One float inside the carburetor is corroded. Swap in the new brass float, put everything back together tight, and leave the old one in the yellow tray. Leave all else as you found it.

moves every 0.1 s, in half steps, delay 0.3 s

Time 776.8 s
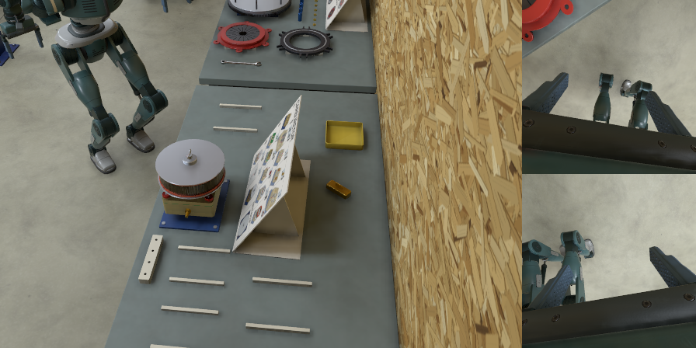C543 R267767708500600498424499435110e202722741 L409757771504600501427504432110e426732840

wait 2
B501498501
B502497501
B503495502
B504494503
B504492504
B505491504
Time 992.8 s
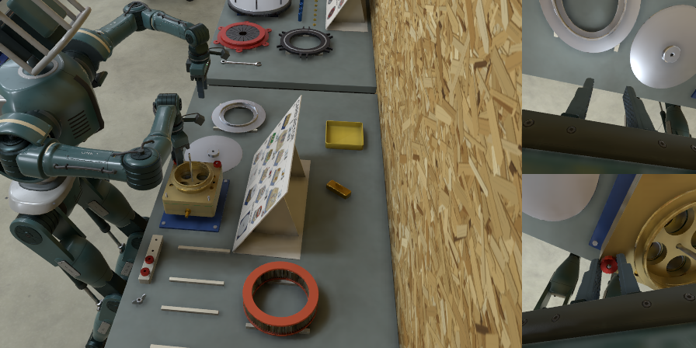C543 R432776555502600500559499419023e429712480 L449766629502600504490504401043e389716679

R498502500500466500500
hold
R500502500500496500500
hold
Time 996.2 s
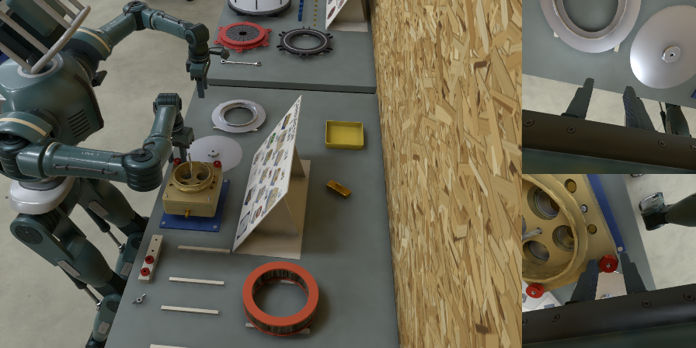C543 R433776556498600499409499540032e429713481 L449766629502600504490504401043e389715679

R500500500500602500500
R500500500500602500500
R500500500500602500500
R500500500500602500500
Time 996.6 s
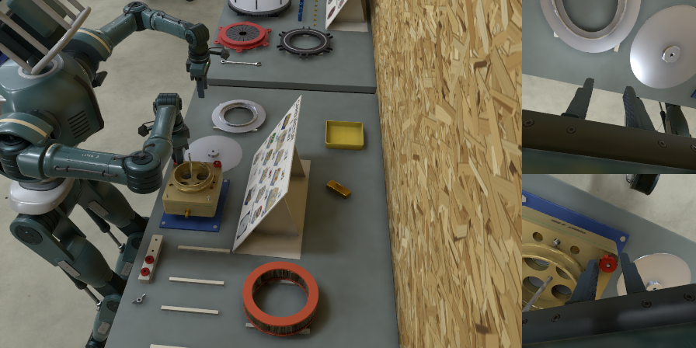C543 R433776556498600501464499593032e428715480 L449766629502600504490504401043e389716679

R500500500498604500500e500496502
R500500500498602500500
R500500500500592500500
R500502500500578500500
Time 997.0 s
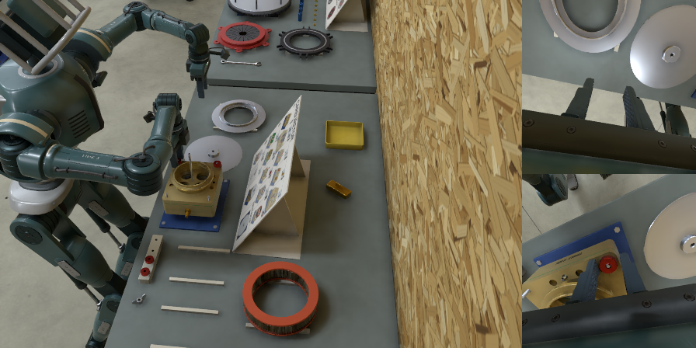C543 R433776555499600502540499592032e428716480 L449766629502600504490504401043e389716679

R500500500500554500500
R498500500500532500500
R498500500500516500500
R500500500
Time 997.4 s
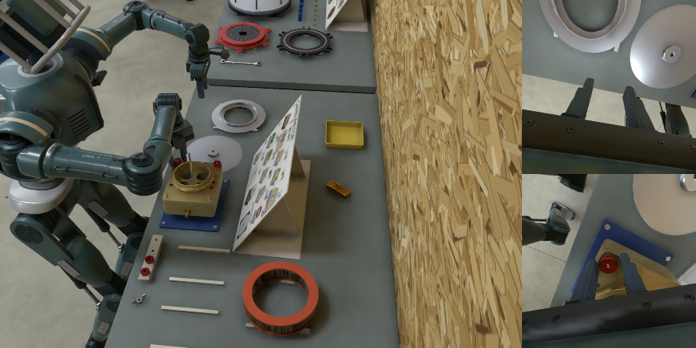C543 R433776555500600501587499548032e428716480 L449766629502600504490504401043e389715679

hold
R500500500500500500468
hold
hold
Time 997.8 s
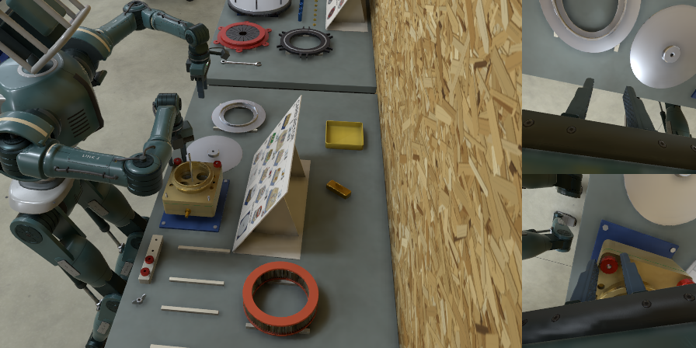C543 R433776555501600502592499539032e428717480 L449766629502600504490504401043e389715679

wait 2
R500496500
R500490500500498500500
R500490500500488500500
R500490500500476500500
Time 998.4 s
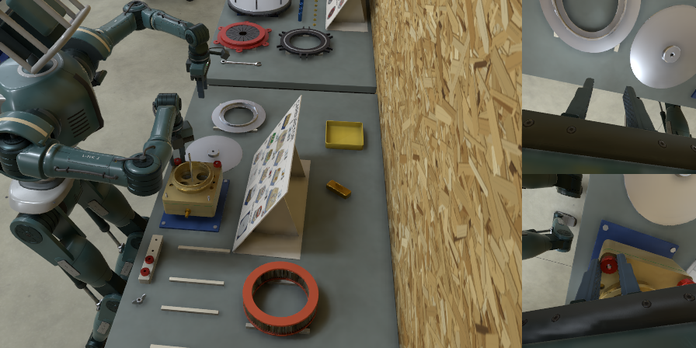C543 R433776555500600502592499539023e428717480 L449766629502600504490504401043e389715679

R500490500500454500500
R500490500500432500500
R500490500500414500500
R502490500500402500500
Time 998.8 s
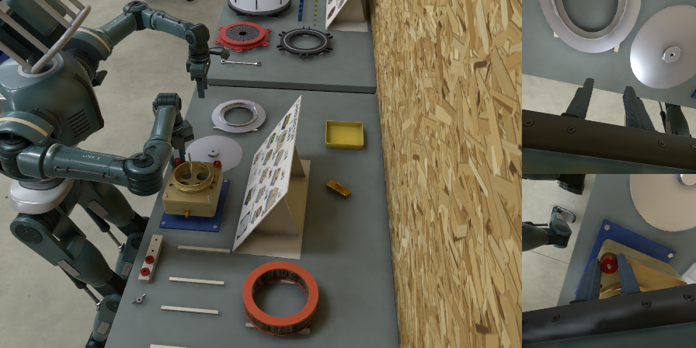C543 R433776555500600502586499551023e428717480 L449766629502600504490504401043e389715679

R502490500500398500500
R502490500500398500500
R502490500500398498500
R502490502502398498500
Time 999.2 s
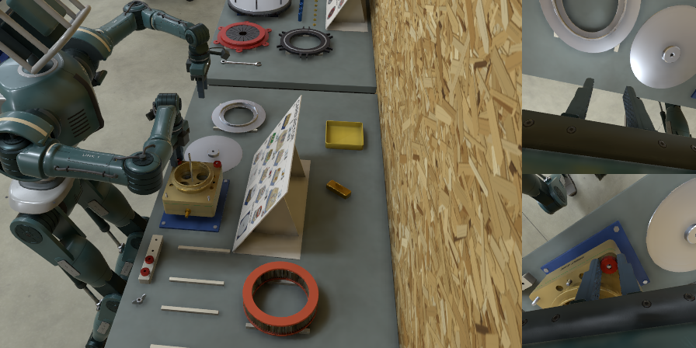C543 R433776555499600501525499597023e428715480 L449766629502600504490504401043e389715679

R502490502502398500500
R502490502502398500500
R502490502502398500500
R502490502502396500500
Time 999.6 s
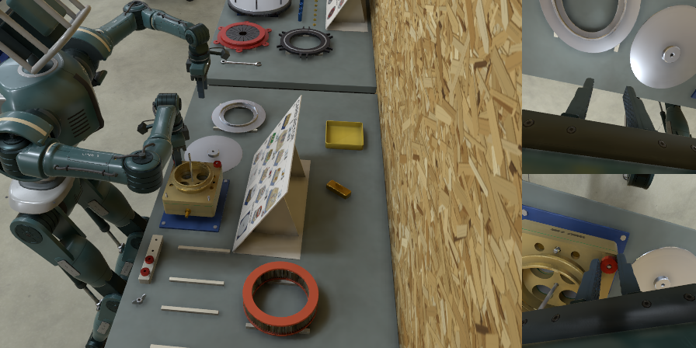C543 R433776555498600500458499591023e428714480 L449766629502600504490504401043e389715679

R500490504502398498500
R500492504502398498500
R500492504502396500500
R500492504500396500500
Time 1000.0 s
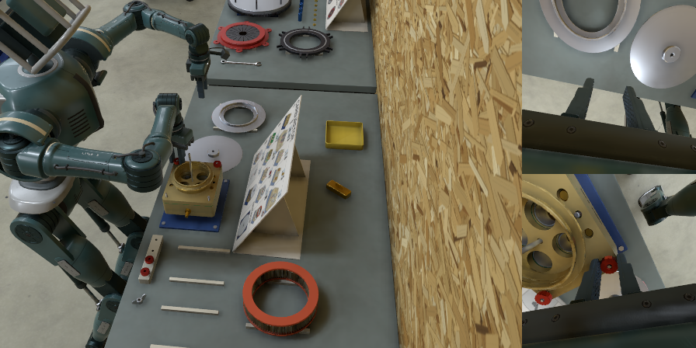C543 R432776556498600499406499535023e428714480 L449766629502600504490504401043e389715679

R500492504500398500500
R498492504502398502500
R498492504502398502500
R498492502500398500500
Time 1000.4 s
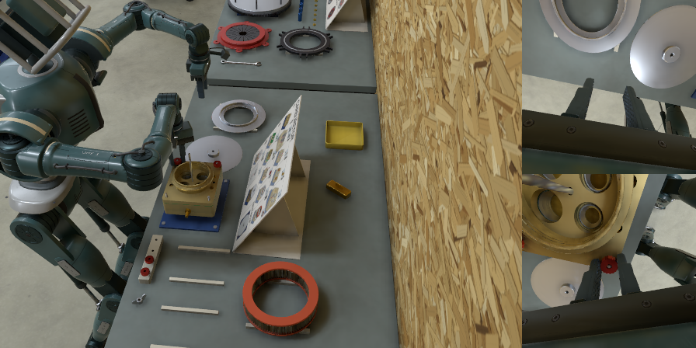C543 R432776556500600498409499458023e429713481 L449766629502600504490504401043e389715679

R498492502500396500500
R498492502500396500500
R498492502500398500500
R498492502500398502500
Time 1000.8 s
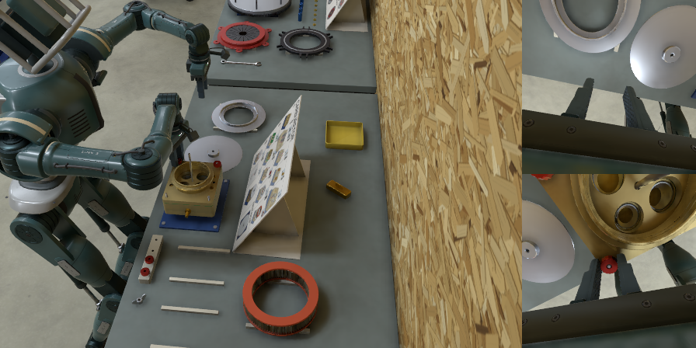C543 R432775555501600498475499403023e429712481 L449766629502600504490504401043e389715679

R498492500500398502500
R498492500500398500500
R498492500500408500500
R498492500500422500500
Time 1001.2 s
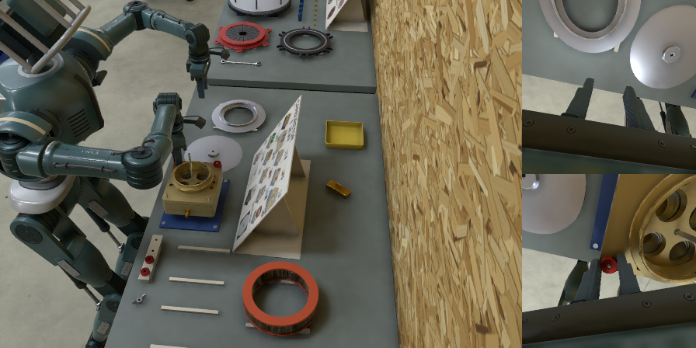C543 R432775555501600499542499409023e429711481 L449766629502600504490504401043e389715679

R498492500500444500500
R500492500500466500500
R500492500500484500500
hold
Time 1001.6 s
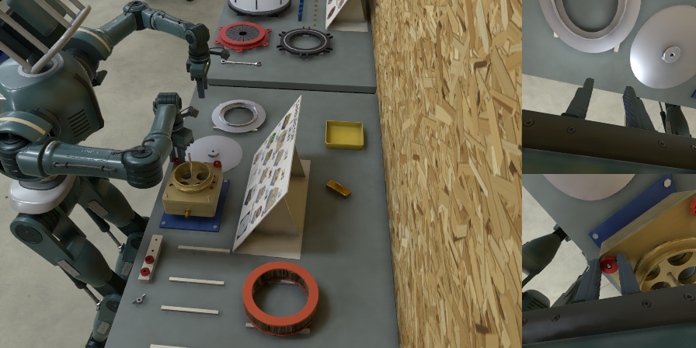C543 R432775555502600500588499453023e429711481 L449766629502600504490504401043e389715679

hold
R500492500500500500514
R500492500500500500508
hold
hold
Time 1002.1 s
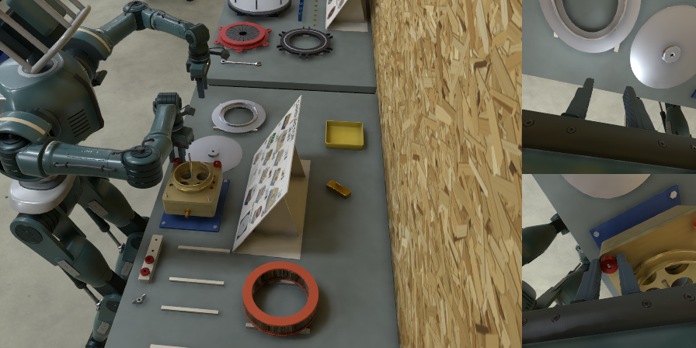C543 R432775555501600501593499463023e429711481 L449766629502600504490504401043e389715679

hold
R498506498
R498508498500502500500
R500506500500512500500
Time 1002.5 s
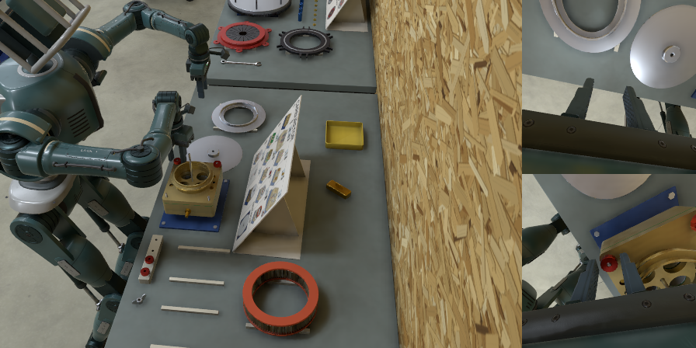C543 R432774555502600501593499463031e429710481 L449766629502600504490504401043e389715679

R500502500500524500500
R500500500500546500500
R500500500500568500500
R500500500500586500500
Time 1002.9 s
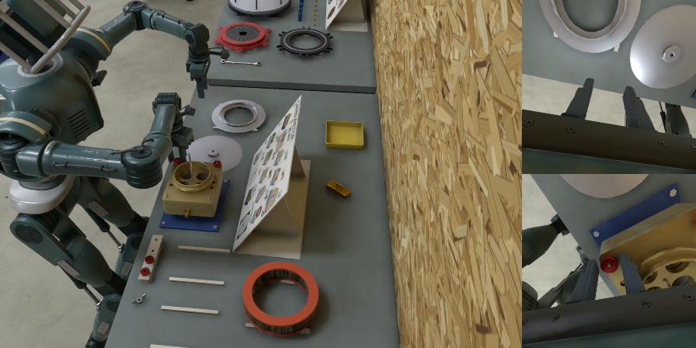C543 R432775554502600501591499459031e429711481 L449766629502600504490504401043e389715679

R500500500500596500500
R500500500500602500500
R500500500500602500500
R500500500500602500500
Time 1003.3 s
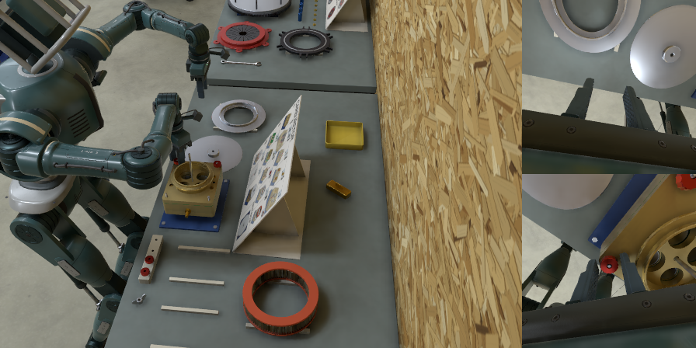C543 R432776555502600500561499421031e429712481 L449766629502600504490504401043e389715679

R500500500500602500500
R500500500500604500500
R500500500500602500500
R500500500500602500500
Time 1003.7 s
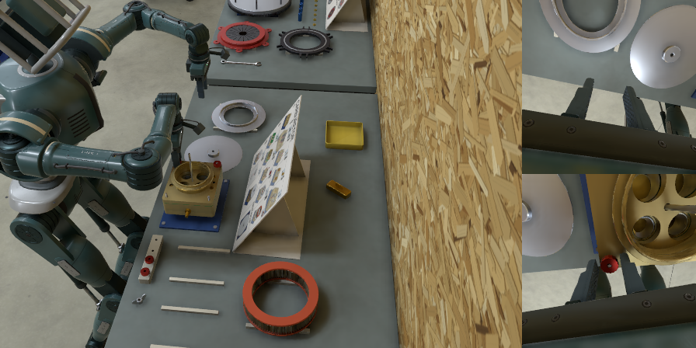C543 R431776555501600498488499401031e429713481 L449766629502600504490504401043e389715679

R500500500500602500500
R500500500500602500500
R500500500500602500500
R500500500500602498500
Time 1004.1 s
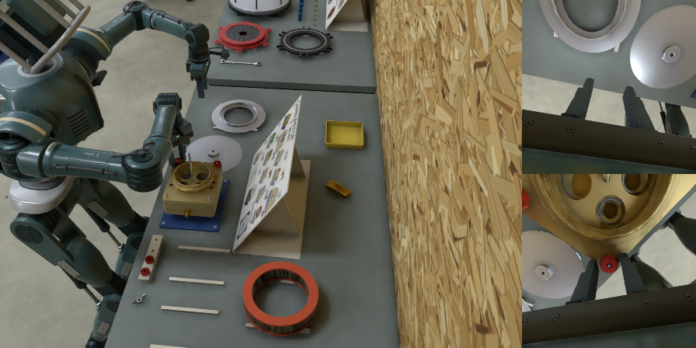C543 R432776556500600498421498439031e428714481 L449766629502600504490504401043e389715679

R500500500500602498500
R498500500500602500500
R500500500500602500500
R500500500500602500500
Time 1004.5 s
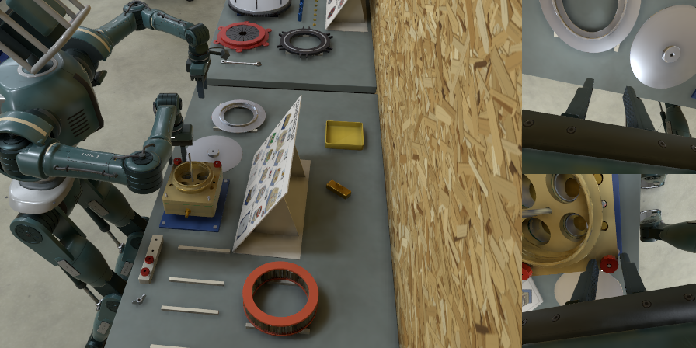C543 R432776556499600499401499512031e428715480 L449766629502600504490504401043e389715679

R500500500500602500500
R500500500500602500500
R500500500500602500500
R500500500500602500500
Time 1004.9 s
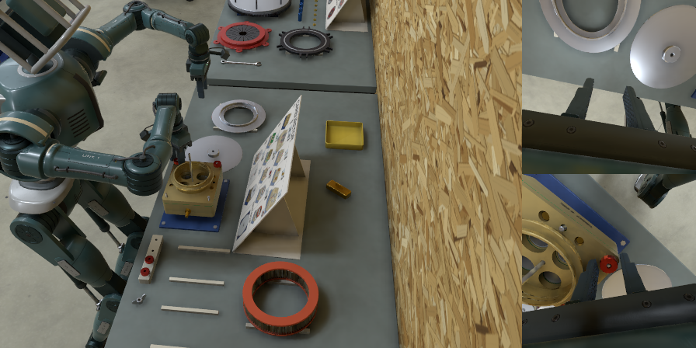C543 R433776556498600500438499579031e428717480 L449766629502600504490504401043e389715679

R500498500500602500500
R500500500500602500500
R500500500500600500500
R500500500500592500500e500500502
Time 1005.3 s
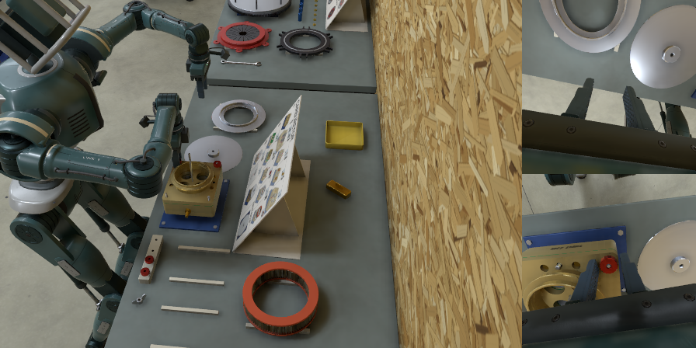C543 R433776555499600501512499599031e428719480 L449766629502600504490504401043e389715679

R500500500500580500500
R500500500500556500500
R500500500500532500500
R500500500500516500500
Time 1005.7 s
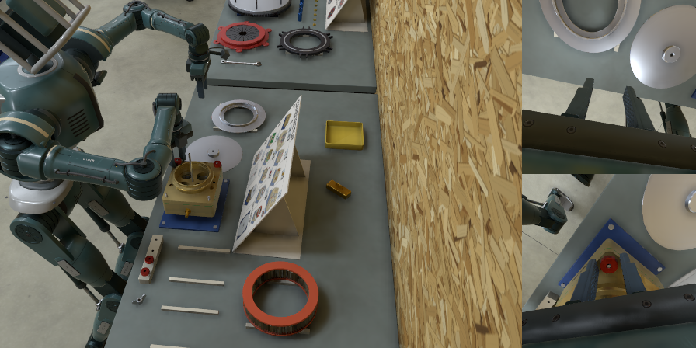C543 R433776555500600502576499564031e428720480 L449766629502600504490504401043e389715679

hold
hold
R500500500500498500468
hold
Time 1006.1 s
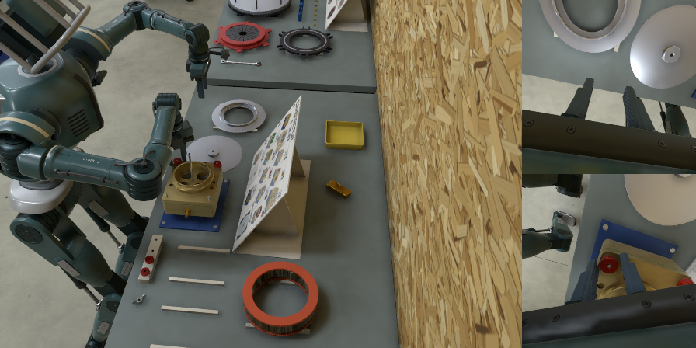C543 R433776554501600502592499539031e428720480 L449766629502600504490504401043e389715679

hold
hold
R500498500
R500494500
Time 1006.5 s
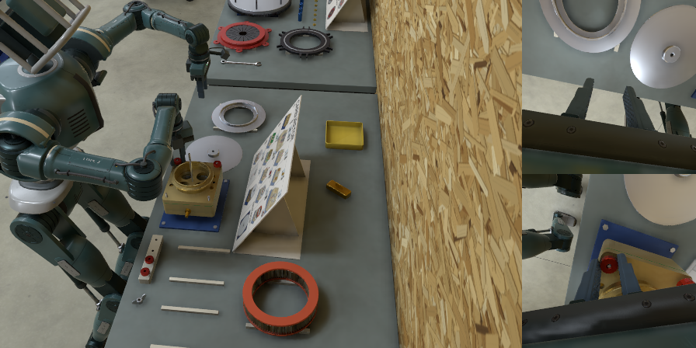C543 R433776554501600502592499539024e428720480 L449766629502600504490504401043e389715679

R500490502
R500490502500490500500
R500490502500476500500
R500490500500452500500
R500490500500430500500
R500490500500414500500
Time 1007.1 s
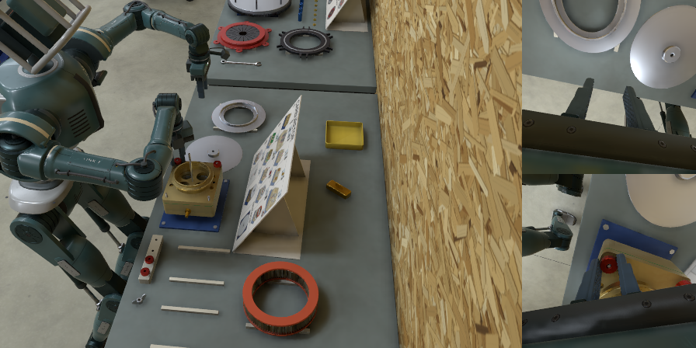C543 R433776554500600502590499544023e428720480 L449766629502600504490504401043e389715679

R500490500500404500500
R500490502500398500500
R500490502500398500500
R500490502500398500500
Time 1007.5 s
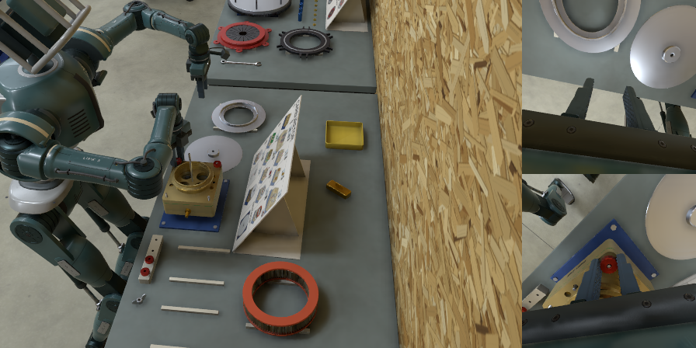C543 R433776555499600502552499585023e428719480 L449766629502600504490504401043e389715679

R500490502500398500500
R500490502502398500500
R500490502502398500500
R500490502502398500500
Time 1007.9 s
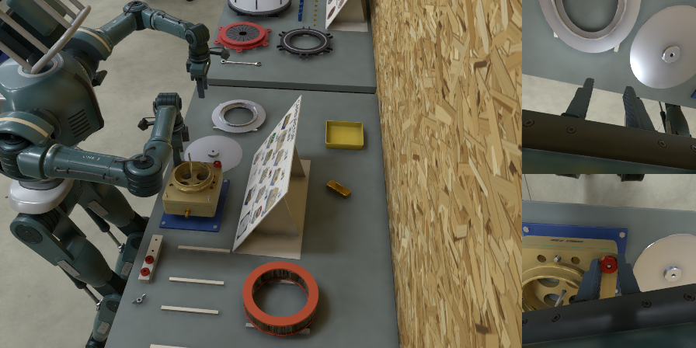C543 R433775555498600500477499597023e428717480 L449766629502600504490504401043e389715679

R500490502502398500500
R500490502502396500500
R500490502502396500500
R500490502502398500500
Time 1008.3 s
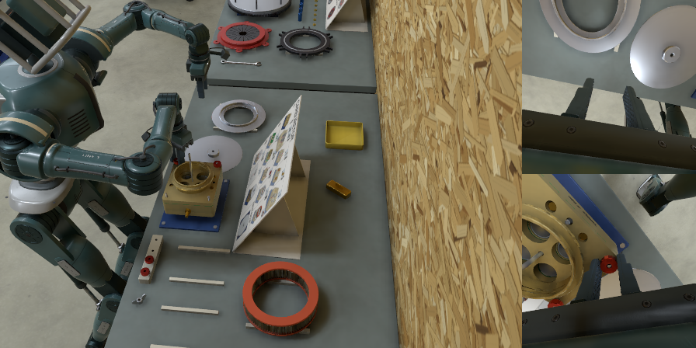C543 R433775556498600499410499544023e428716480 L449766629502600504490504401043e389715679

R500490502500398500500
R500490502500398500500
R500492502502398500500
R500492502502398500500
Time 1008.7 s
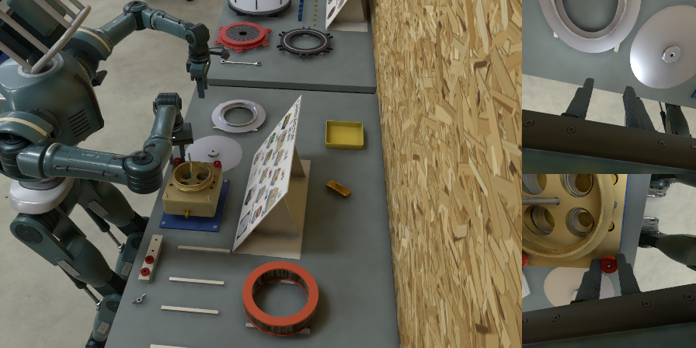C543 R432775556499600498403499477023e428715480 L449766629502600504490504401043e389715679

R498492502500398500500
R500492502500396500500
R500492502500396500500
R500492502500398500500
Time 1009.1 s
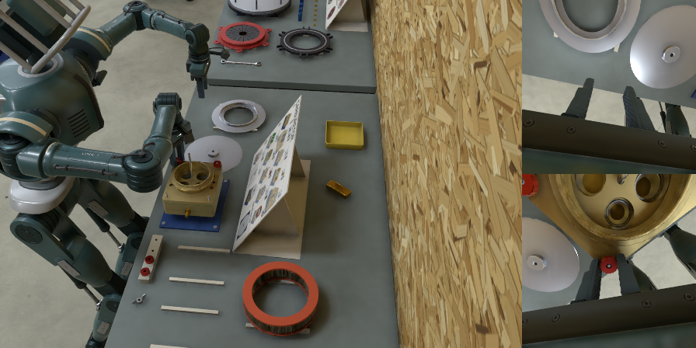C543 R432775556500600498447499415023e428714480 L449766629502600504490504401043e389715679

R498492502500398500500
R498492502500398500500
R498492502500400500500
R500492502500408500500
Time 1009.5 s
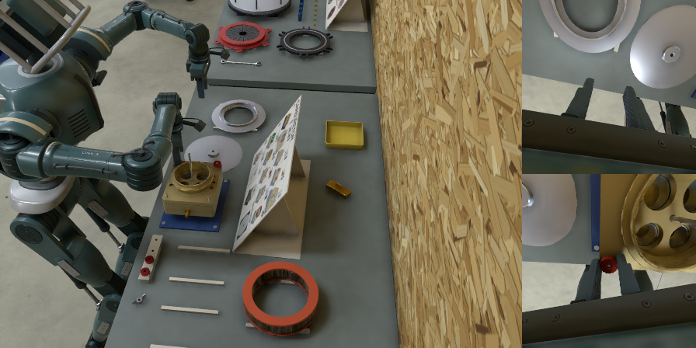C543 R431775555502600499524499403023e429713481 L449766629502600504490504401043e389715679

R500492502500422500500
R500492502500444500500
R500492500500466500500
R500492500500484500500
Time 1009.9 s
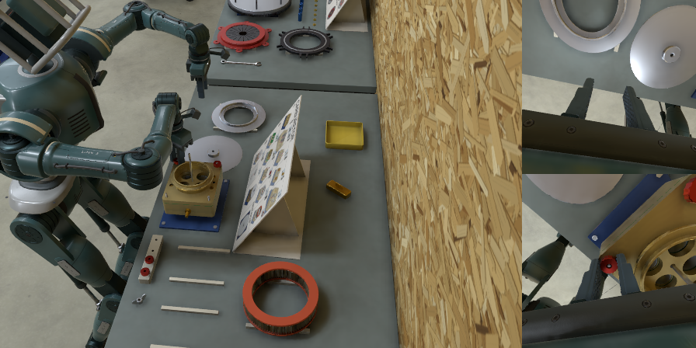C543 R432775554502600500582498443023e429712481 L449766629502600504490504401043e389715679

hold
hold
R500492502500500500514
R500492502500500500509
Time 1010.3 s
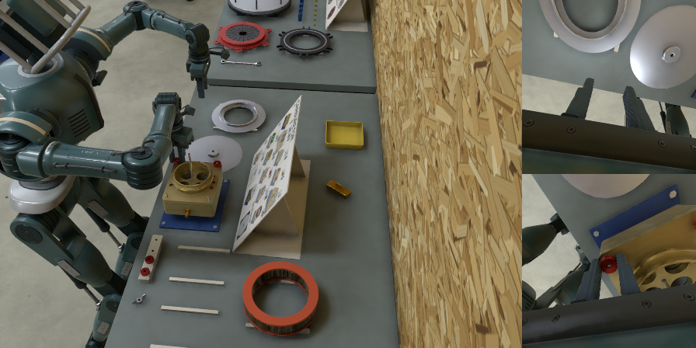C543 R432775554502600500593499463023e429712481 L449766629502600504490504401043e389715679

R498496498
hold
hold
R498506500
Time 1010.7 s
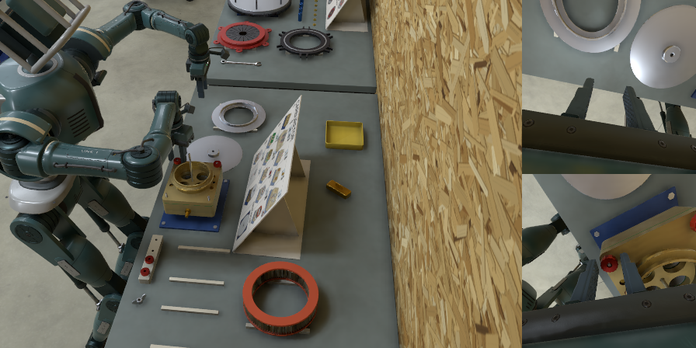C543 R432774555502600501593498463032e429711481 L449766629502600504490504401043e389715679

R500510500500502502500
R500508500500512500500
R500502498500524500500
R500500498500546500500
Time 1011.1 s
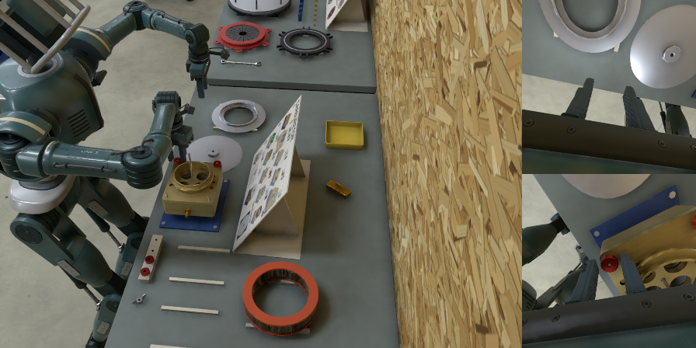C543 R432775555502600501593499463032e429711481 L449766629502600504490504401043e389715679

R500500500500568500500
R500500500500586500500
R500500500500598500500
R500500500500602500500
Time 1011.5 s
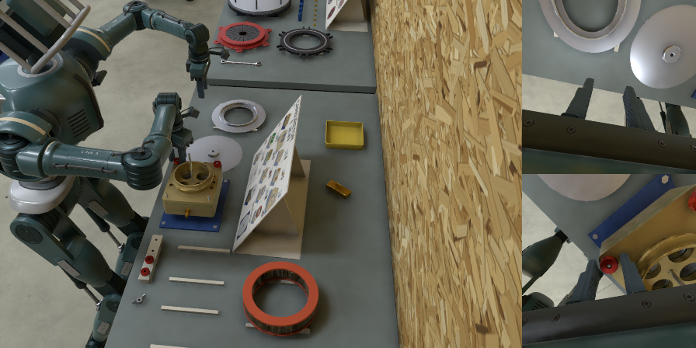C543 R432775554502600500579499439032e429712481 L449766629502600504490504401043e389715679

R500500500500600500500
R500498500500602500500
R500498500500604500500
R500500500500602500500
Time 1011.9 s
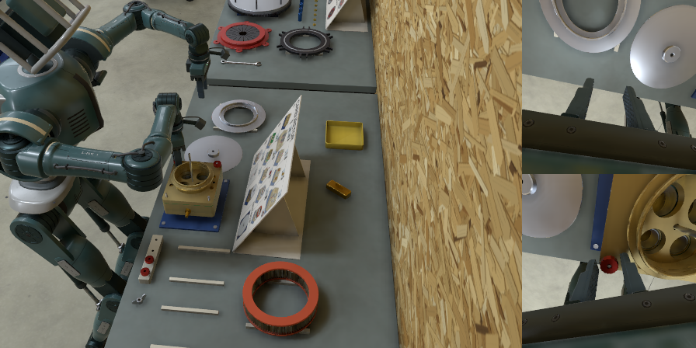C543 R431776555501600499517499402032e428713481 L449766629502600504490504401043e389715679

R500500500500602500500
R500500500500602500500
R500500502500602500500
R500500502500602498500
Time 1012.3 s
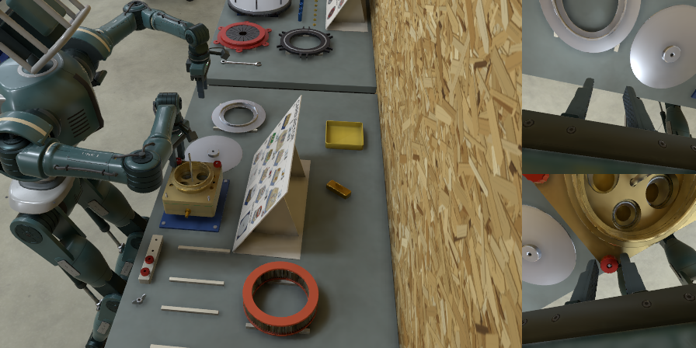C543 R432775556500600498442499418032e428714481 L449766629502600504490504401043e389715679

R500500500500602498500
R500500500500602500500
R500500500500602500500
R500500500500602500500
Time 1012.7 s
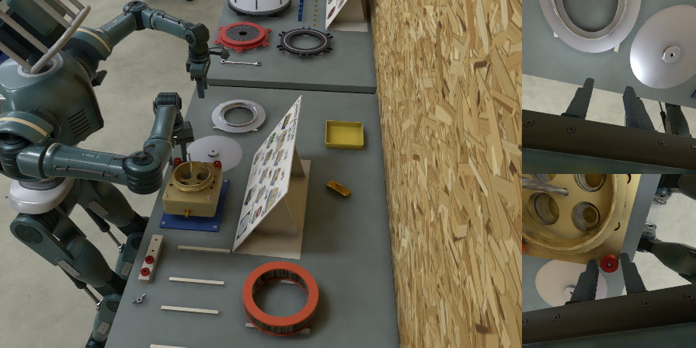C543 R432775556499600498401499483032e428716481 L449766629502600504490504401043e389715679

R498500500500602500500
R500500500500604500500e500500498
R500500500500602500500
R500500500500602500500
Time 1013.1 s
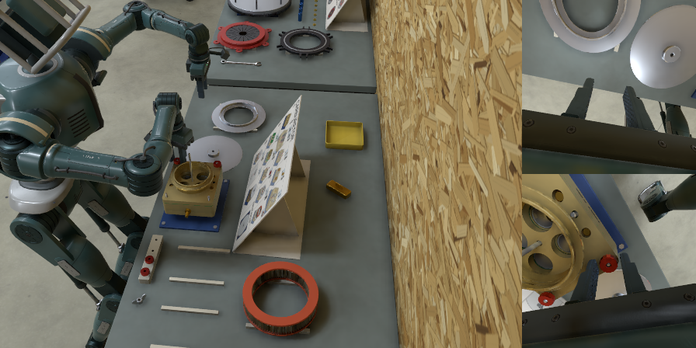C543 R433775556498600499418499557032e428717481 L449766629502600504490504401043e389715679

R500500500500602500500
R500500500500602500500
R500500500500602500500
R500500500500602500500
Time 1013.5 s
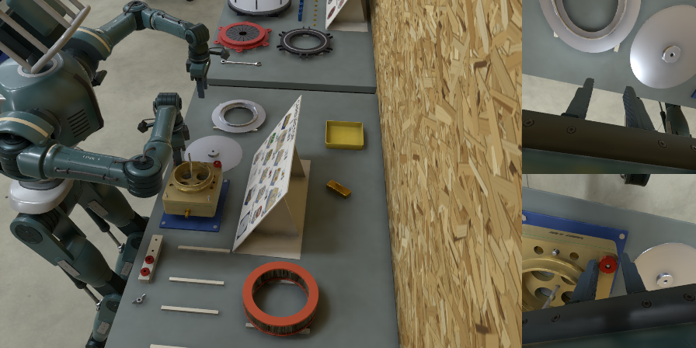C543 R433775556498600501483499598032e428718480 L449766629502600504490504401043e389715679

R500500500500602500500
R500500500500592500500
R500500500500578500500
R500500498498556500500
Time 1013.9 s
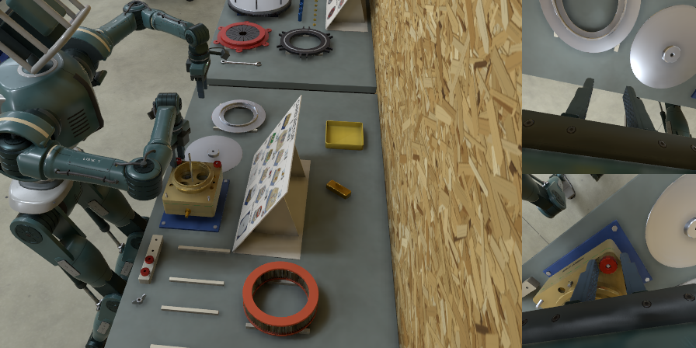C543 R433775555500600502557499582032e428720480 L449766629502600504490504401043e389715679

R500500500498534500500
R500500502500514500500
R500500500
hold
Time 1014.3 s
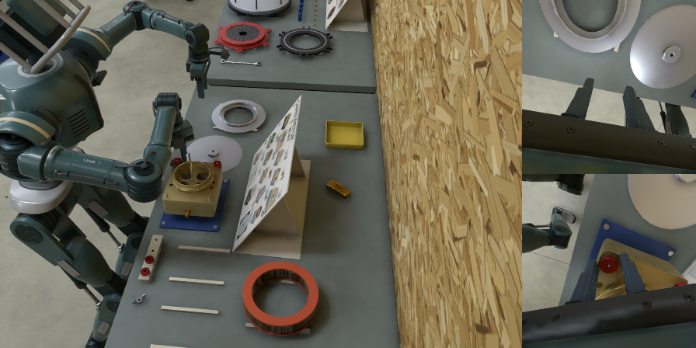C543 R433775554501600501591499542032e428722480 L449766629502600504490504401043e389715679

R500500500500500500468
hold
hold
R500500500
